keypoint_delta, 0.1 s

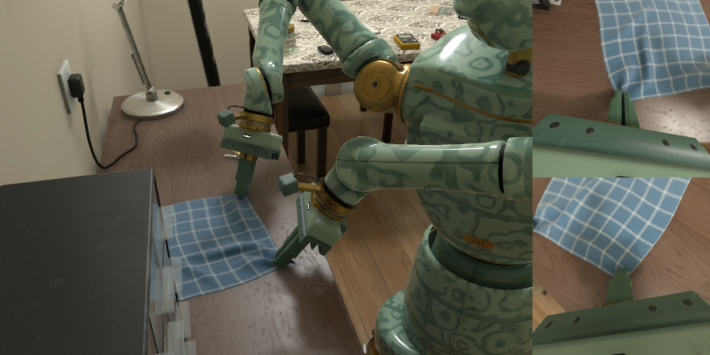R -71 571 840, -24 87 -43, -88 -1 48, 0. L 6 571 639, -57 82 0, 0 1 100, 2. Camera 1388, -2 54 84, 100 4 0

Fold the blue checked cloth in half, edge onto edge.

R499498499505500499497500503 L499503500501501495501501504
